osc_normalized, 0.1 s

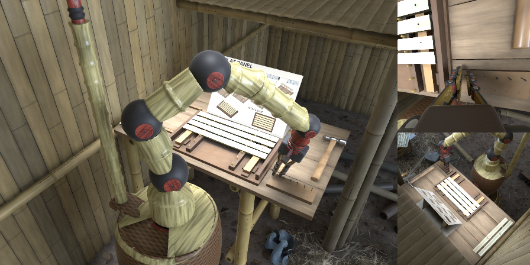R 404 -252 825, 10 25 -96, 0 -97 -26, 11. Base. Camera -522 -485 1713, 66 44 -61, 54 -84 -2

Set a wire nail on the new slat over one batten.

[0.000, 0.000, 0.000, 0.000, 0.000, 0.000, 0.99, 0.000, 0.000, 0.000]
